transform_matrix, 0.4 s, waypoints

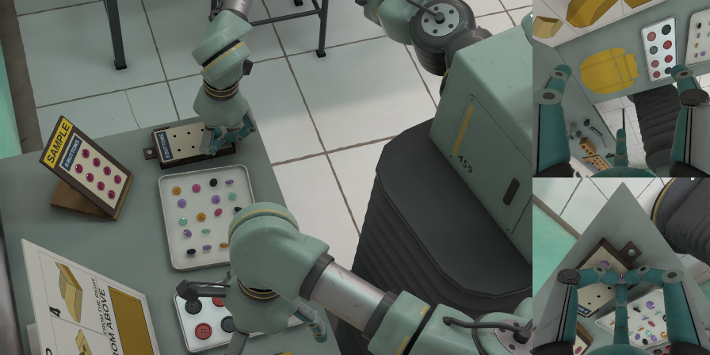R 353 -383 15, 0 0 -100, -7 100 0, 10, tips 0 -12 132, 11 6 132, -12 7 132. L 524 59 241, 0 0 -100, 0 -100 0, 142, tips 0 82 147, 71 -41 147, -71 -41 147. Base. Camera 781 456 1331, -29 -46 -84, -88 48 4
right matrix: -0.998 -0.069 0.004 0.353 -0.069 0.998 0.004 -0.383 -0.004 0.003 -1.000 0.015; gripper: 0.010; thumb: 0.000 -0.012 0.132; index: 0.011 0.006 0.132; middle: -0.012 0.007 0.132
left matrix: 1.000 0.000 -0.002 0.524 0.000 -1.000 0.002 0.059 -0.002 -0.002 -1.000 0.241; gripper: 0.142; thumb: 0.000 0.082 0.147; index: 0.071 -0.041 0.147; middle: -0.071 -0.041 0.147
base: 0.000 0.000 0.000

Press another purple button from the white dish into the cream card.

right matrix: -0.998 -0.069 0.003 0.353 -0.069 0.998 0.004 -0.383 -0.003 0.004 -1.000 0.016; gripper: 0.015; thumb: 0.000 -0.016 0.132; index: 0.014 0.008 0.132; middle: -0.015 0.009 0.132
left matrix: 1.000 0.000 -0.001 0.524 0.000 -1.000 0.002 0.059 -0.001 -0.002 -1.000 0.241
